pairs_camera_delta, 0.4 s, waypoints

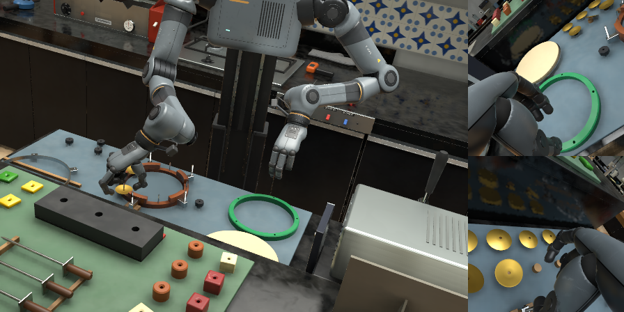R -291 92 1287, -14 86 48, -91 8 -40, 31, tips 17 14 109, 27 79 110, 6 44 74, -13 40 66. L 128 39 1412, -13 87 48, 35 -41 84, 34, tips 17 -22 123, 26 -72 124, 6 -72 125, -13 -40 67. Base. Camera 815, 14 -87 -48

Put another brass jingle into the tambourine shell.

R: position x=+1 y=+53 z=-14 rotation rx=-0.1 ry=-0.5 rz=-0.3 grip=+1 thumb thumb_x=+0 thumb_y=+0 thumb_z=+0 index index_x=+0 index_y=+0 index_z=+0 middle middle_x=+0 middle_y=+0 middle_z=+0 ring ring_x=+0 ring_y=+0 ring_z=+0 | L: position x=+0 y=-1 z=+1 grip=+1 thumb thumb_x=+0 thumb_y=+0 thumb_z=+0 index index_x=+0 index_y=+0 index_z=+0 middle middle_x=+0 middle_y=+0 middle_z=+0 ring ring_x=+0 ring_y=+0 ring_z=+0 | base forward=+0 left=+0 turn_left=+0.0
